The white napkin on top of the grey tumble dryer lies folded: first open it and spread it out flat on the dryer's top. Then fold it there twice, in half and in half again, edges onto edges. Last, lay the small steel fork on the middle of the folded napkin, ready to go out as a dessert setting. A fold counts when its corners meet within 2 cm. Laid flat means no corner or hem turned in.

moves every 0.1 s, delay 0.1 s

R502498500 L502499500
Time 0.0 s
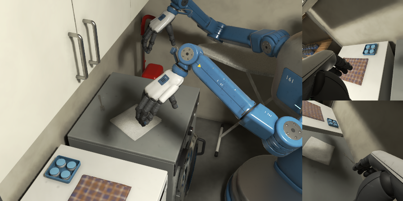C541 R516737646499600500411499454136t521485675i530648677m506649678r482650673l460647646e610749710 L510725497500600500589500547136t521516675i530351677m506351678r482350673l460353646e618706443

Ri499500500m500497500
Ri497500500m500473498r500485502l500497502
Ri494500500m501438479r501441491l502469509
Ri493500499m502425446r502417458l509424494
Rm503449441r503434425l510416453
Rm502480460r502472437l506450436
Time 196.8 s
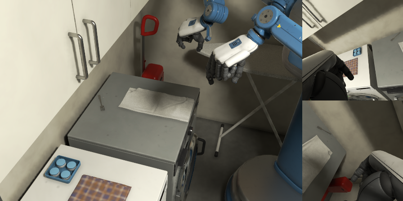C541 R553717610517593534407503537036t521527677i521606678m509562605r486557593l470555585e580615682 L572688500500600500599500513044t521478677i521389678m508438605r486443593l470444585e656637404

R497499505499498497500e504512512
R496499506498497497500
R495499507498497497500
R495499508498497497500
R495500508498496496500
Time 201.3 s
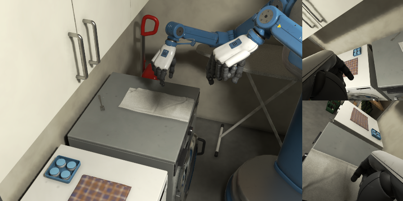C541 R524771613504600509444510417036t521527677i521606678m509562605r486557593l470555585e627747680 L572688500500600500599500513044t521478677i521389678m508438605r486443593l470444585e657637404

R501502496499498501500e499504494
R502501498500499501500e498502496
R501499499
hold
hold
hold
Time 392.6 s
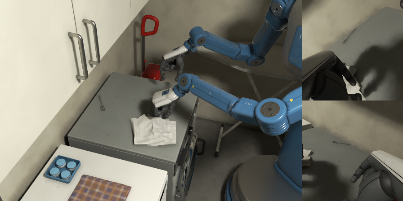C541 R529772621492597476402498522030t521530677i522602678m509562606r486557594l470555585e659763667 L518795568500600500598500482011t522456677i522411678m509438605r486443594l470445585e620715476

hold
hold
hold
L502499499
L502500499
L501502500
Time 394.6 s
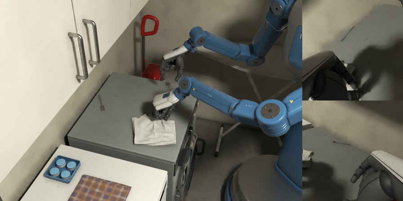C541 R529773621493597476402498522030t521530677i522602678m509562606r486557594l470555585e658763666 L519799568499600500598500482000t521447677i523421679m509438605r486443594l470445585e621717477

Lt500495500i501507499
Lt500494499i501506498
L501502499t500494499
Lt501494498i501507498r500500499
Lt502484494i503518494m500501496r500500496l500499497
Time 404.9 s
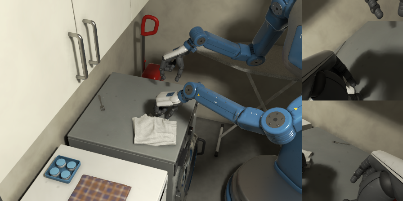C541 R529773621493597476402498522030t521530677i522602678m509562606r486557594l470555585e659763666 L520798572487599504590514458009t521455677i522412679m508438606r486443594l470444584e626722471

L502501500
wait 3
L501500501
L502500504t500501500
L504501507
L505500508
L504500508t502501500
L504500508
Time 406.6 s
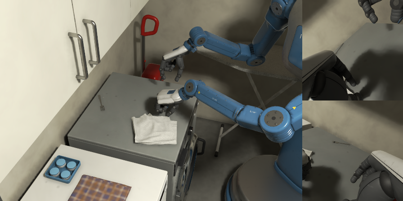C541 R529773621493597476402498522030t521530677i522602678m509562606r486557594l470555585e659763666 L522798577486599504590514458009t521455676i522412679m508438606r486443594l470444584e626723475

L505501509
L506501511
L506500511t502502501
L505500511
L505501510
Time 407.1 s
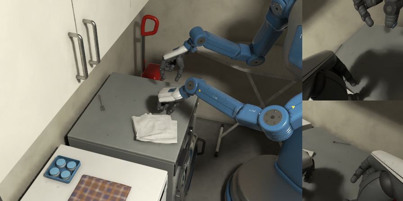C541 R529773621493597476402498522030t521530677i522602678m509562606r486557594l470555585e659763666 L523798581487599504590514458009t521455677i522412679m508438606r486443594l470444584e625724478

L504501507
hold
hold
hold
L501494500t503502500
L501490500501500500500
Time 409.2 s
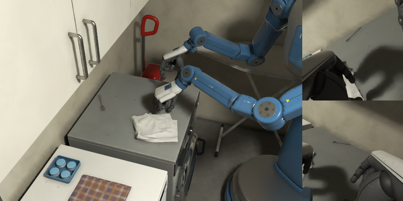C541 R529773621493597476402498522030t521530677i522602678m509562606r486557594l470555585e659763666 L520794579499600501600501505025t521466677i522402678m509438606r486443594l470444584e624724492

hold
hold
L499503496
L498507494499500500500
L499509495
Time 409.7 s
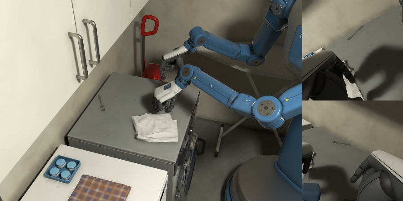C541 R529773621492597476402498522030t521530677i522602678m509562606r486557594l470555585e659763666 L520794578500600500600500506025t521466677i522402678m509438606r486443594l470444584e623724493

L501507498500501500500
L501504499
hold
hold
hold
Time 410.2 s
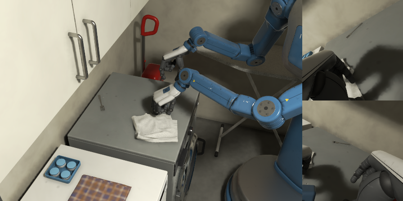C541 R529773621493597476402498522030t521530677i522602678m509562606r486557594l470555585e659763666 L519798577500600500600500505025t521466677i522402678m509438606r486443594l470444584e624725494

L502499499
L502501499
L502502500
L501502500
L501502500i499500500
hold
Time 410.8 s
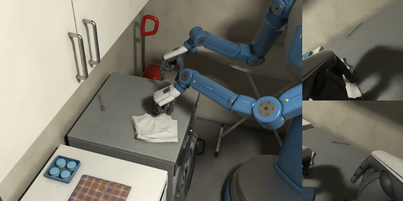C541 R529772621492597476402498522030t521530677i522602678m509562606r486557594l470555585e659763666 L519799577500600500600500505025t521466677i522402678m509438606r486443594l470444584e624725494

L502502499i499499500
Lt501500500
hold
Lt501496500i500503500
Lt501495500i500505500
hold
L502502499t500495500i500506500
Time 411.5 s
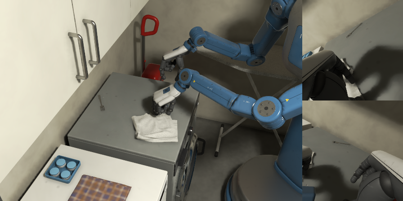C541 R529773621492597476402498522030t521530677i522602678m509562606r486557594l470555585e659763666 L519799577500600500600500505021t521463677i521403678m509438606r486443594l470444584e624725494

Li500506500
Lt500496500i500507500
Lt500496500i500508499
Lt500496500i501508499
L503503499t500496500i501508499
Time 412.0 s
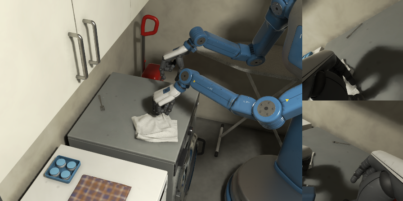C541 R529773621492597476402498522030t521530677i522602678m509562606r486557594l470555585e659763666 L518799577499600500600501505012t521457677i521409679m509438606r486443594l470444584e624725494

Lt500496500
Lt500496500i500505500
Lt500495500i500504500
L501502498t500494500i500504500
Lt500494500i500505500
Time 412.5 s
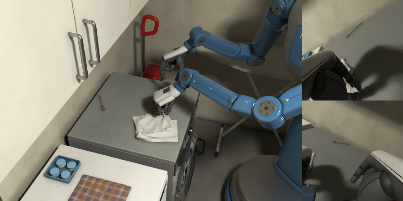C541 R529773621492597476402498522030t521530677i522602678m509562606r486557594l470555585e659763666 L519799577500600500600500505003t521452677i523418678m508438606r486443594l470444584e624725494

Lt500494500i500505500
Lt500494500i501506500
Lt500494499i501506499
Lt500494500i501507499
Lt500494499i501507498
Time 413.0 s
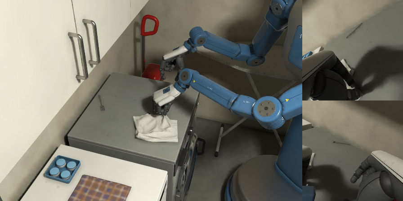C541 R529773621492597476402498522030t521530677i522602678m509562606r486557594l470555585e658763666 L519799577500600500600500505000t521444677i523424679m508438606r486443594l470444584e624725494

Lt501489496i502512496m500500498r500500499l500500499
Lt502479492i504524491m501501495r500500496l500500496
Lt503470488i506532487l501500496
L502502499m500500495r500500496l501499496
Lm500500495r500500496l501499496
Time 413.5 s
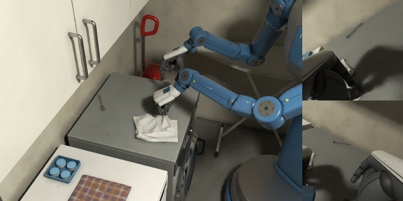C541 R529773621493597476402498522030t521530677i522602678m509562606r486557594l470555585e659763666 L519799577500600500600500505000t521444677i523425679m509438602r486443591l470444582e624725494

Li506530487m500500496r500499496
Lm500500496r500499496l500499497
Lm500500496r500499496l500499497
Lm500500496r500499496l500499497
Lm500499496r500499497l500499497
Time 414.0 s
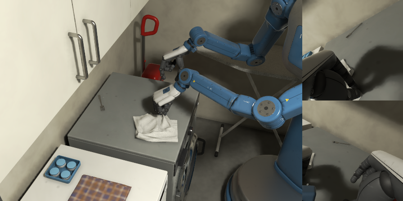C541 R529773621492597476402498522030t521530677i522602678m509562606r486557594l470555585e659763666 L519799577500600500600500505000t521444677i523426679m509438595r486442585l470442576e624725494

Lr499499497
L503503499m500498498r499498498l500499499
Lm500498498l500499499
Lr500498499
L502502499
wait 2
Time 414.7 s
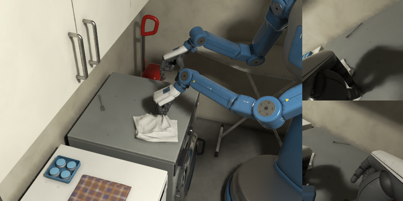C541 R529773621492597476402498522030t521530677i522602678m509562606r486557594l470555585e659763666 L519799577500600500600500505000t521444677i523426679m509436589r486439579l469440572e624725494

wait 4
L501491497e494490496
L501483495500501500500e489482489
L500479494500502500500e490483489
L501483494500502500500
L501488498
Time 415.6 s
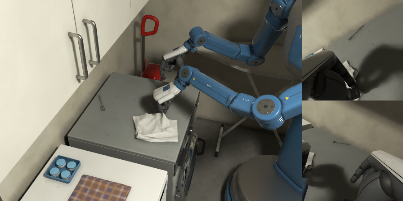C541 R529773621493597476402498522030t521530677i522602678m509562606r486557594l470555585e658763666 L518793575500600500600500504000t521444677i523426679m509436589r486439579l469440572e621720490

hold
L501498500
hold
hold
hold
hold
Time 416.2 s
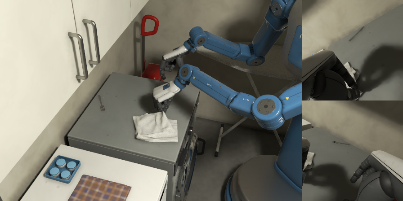C541 R529773621493597476402498522030t521530677i522602678m509562606r486557594l470555585e659763666 L518791575500600500600500503000t521444677i523426679m509436589r486439579l469440572e621719488

hold
hold
R502499496t500503500 L500489495500502500500
R502499492t500502500i500501501 L498479490500503500500
R503498489502500500500t501508499i501495500m500500498r500501498l500500499 L496471484500503500500
R503498486t500502500i500499500m499500500r500501500l500500499 L496469481501504499500e490476479
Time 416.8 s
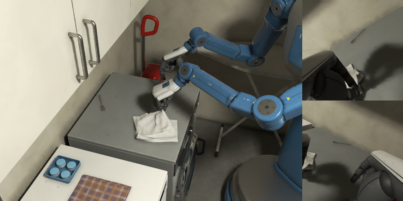C541 R529773619493597476402498522028t521533677i522603678m509562606r486557594l470555585e658763666 L517785572499600500600501500000t521444677i523426679m509436589r486439579l469440572e620718485

R504499480503500500500i500497500l500499500 L493466475501505499500e488466473
R504501474504500499500t500504499i500494499m500500499r500500499l500500499 L491465468500505499500e492470472
R504503466504499499500t499499500i499499500m500500501r500499500l500500501 L489467461501506499500e496475469
R504504461505499499500t500498500i499500500m500500501 L487469455501506499500e496468466
R504506459505499498500r500500501l501500501 L486474452502505499500e499470467
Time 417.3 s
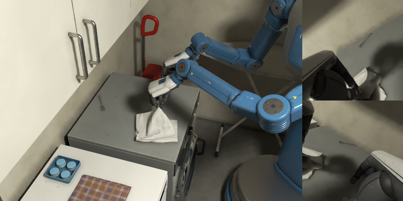C541 R531774606494598482402498521022t521536676i522598678m509561605r486557593l469555584e654766660 L512769556500600500600500491000t521444677i523426679m509436589r486439579l469440572e617705469

R503507459505499498500 L487479453503504499500e503481472
R502509462504499498500 L488486456503503499500e506491477
R501509467504498499500 L489491461503503499500e507495481
R501510472504498499500 L491495466504503499500
R500509476503499499500 L492496470504502499500
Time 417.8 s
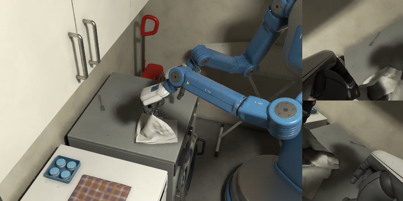C541 R531779586497600492402498519025t522534676i522599678m509561605r486557594l470555585e645769649 L505761534502600504599499483000t521444677i523426679m509436589r486439579l469440572e619695453

R500506480 L494497476503501500500
R501504484501500499500 L496497481502500500500
R502501491 L499498490
L501498497
hold
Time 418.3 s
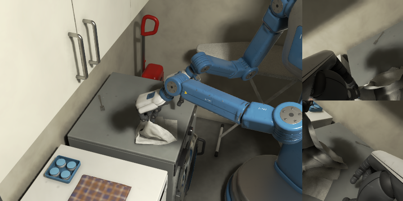C541 R531782578498600495402499519025t522534676i522599678m509561605r486557594l470555585e641770642 L502760524503600509598498482000t521444677i523426679m509436589r486439579l469440572e621695448

R501499500
hold
hold
L501499499
hold
hold
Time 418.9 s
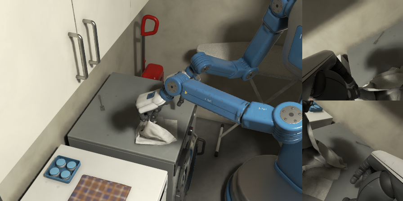C541 R531782578498600494402499519025t522534676i522599678m509561605r486557594l470555585e641770642 L502760524503600509598498482000t521444677i523426679m509436589r486439579l469440572e621695448

hold
hold
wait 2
R499504492501499500500t500501500
R497510483502498500500t500505499i500496499m500500499r500500498l500500498
R495514477503498500500t500501500i500499500m500501500r499500500l500500499
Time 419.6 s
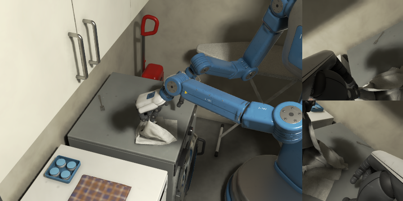C541 R531783577498600495402499518024t522534676i522599678m509561605r486557594l470555585e641771641 L502760524503600508598498482000t521444677i523426679m509436589r486439579l469440572e621695448

R494516475503498500500t500502500i500498500
R495517478503498500500t500505499i500495499m500500497r500501498l500501498
R497516483502498500500t501510498i501489498m500500495r500500496l501501496
R500515491t500498501i500501501m500500502r500500501l500500501
R501514497i499505501m500500503
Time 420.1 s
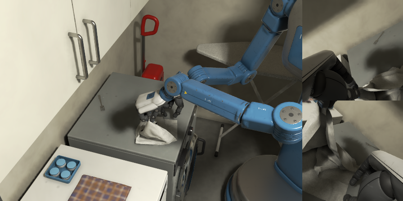C541 R527793565500600501401500514011t522543675i523590677m509562601r486557591l470556581e636771633 L502760524503600509598498482000t521444677i523426679m509436589r486439579l469440572e621695448

R502508500m500500503
R502502500m500500501l501500501
Rt500499500
hold
hold
R501501500
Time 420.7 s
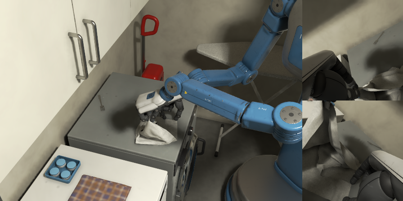C541 R527797565500600500401500514021t521536677i522597678m509561605r486557594l470556585e638772633 L502760524503600508598498482000t521444677i523426679m509436589r486439579l469440572e621695448

R501504500500501500500
hold
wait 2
R501499500
R501500500
R501501500
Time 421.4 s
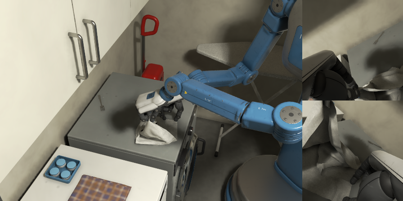C541 R527798565500600500401500515022t521536677i522597678m509561605r486557594l470556585e639772633 L502760524503600508598498482000t521444677i523426679m509436589r486439579l469440572e621695448

R502502500
R502503500
Ri500501501
hold
Rt500499500
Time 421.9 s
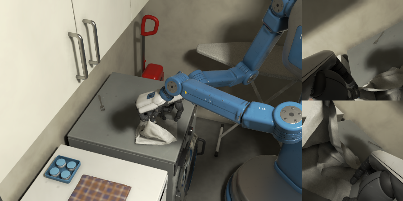C541 R527798565499600500401499515021t521536677i522596678m509561605r486557594l470556585e639772633 L502760524503600509598499482000t521444677i523426679m509436589r486439579l469440572e621695448

Ri499502500
hold
R502502500501500500500
R502502500501500501500
Rt500499500i499503501
hold
Ri500501500
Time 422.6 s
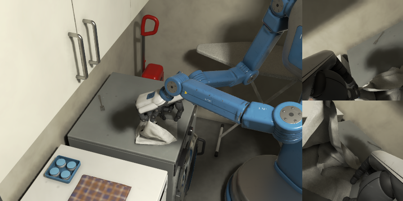C541 R527798565498600500401498515022t521536676i521597678m509561605r486557594l470556585e639772633 L502760524503600508598498482000t521444677i523426679m509436589r486439579l469440572e621695448

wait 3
Rt500501500i500499500
Rt500504500i500495500
hold
R502503500t500504500i500494500
Rt500504500i500494499
Ri500493499
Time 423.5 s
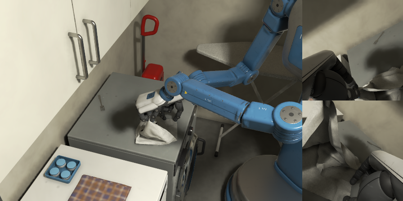C541 R527798565498600500401498515018t521539676i521595679m509561605r486557594l470556585e639772634 L502760524503600508598498482000t521444677i523426679m509436589r486439579l469440572e621695448

R502502500t500504500i500494500
Rt500504500i500496500
Rt500504500i500495500
Rt500504500i501495500
Rt500505500i501495500
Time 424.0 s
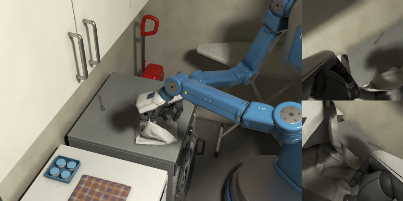C541 R527798565498600500401498515010t521542677i522587678m509561605r486557594l470556585e639772633 L502760524503600508598498482000t521444677i523426679m509436589r486439579l469440572e621695449

Rt500505500i501494500
Rt500505500i501494500
Rt500505500i501493500
Rt500505500i501491499
Rt500505500i501490499
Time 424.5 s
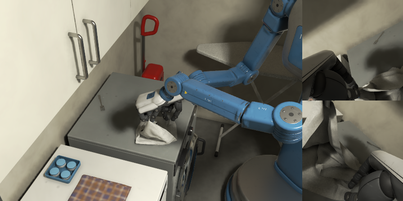C541 R527798565497600500401497515000t521550677i523582680m509561605r486557594l470556585e639772634 L502760524503600508598498482000t521444677i523426679m509436589r486439579l469440572e621695448

Rt500505500i501491498
Rt500505500i501493498
Rt500501500i501496499
R502503500t501511496i502486495m500500498r500500498l500500498
Rt502522492i504476491m500500495r500500496l501500496
